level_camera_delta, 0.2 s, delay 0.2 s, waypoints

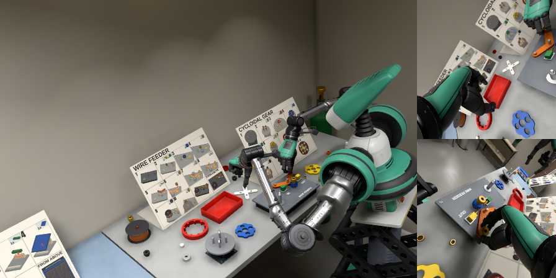R 244 1096 1647, 0 100 0, -56 0 -83, 15, tips 12 31 124, 25 60 125, 5 61 124, -10 43 56, -22 42 51. L 18 963 1413, -16 98 6, 25 10 -96, 33, tips 15 -14 124, 15 -79 126, 7 -44 74, -10 -41 66, -21 -39 59. Base. Camera 1169, -6 48 88, 99 12 0

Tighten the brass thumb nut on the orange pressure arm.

R500500499501573500486t509526490i496486495m500489495r500500500l501499500 L501500500500500500501t500500501i500500500m500499499r500500500l500500499 B500500500
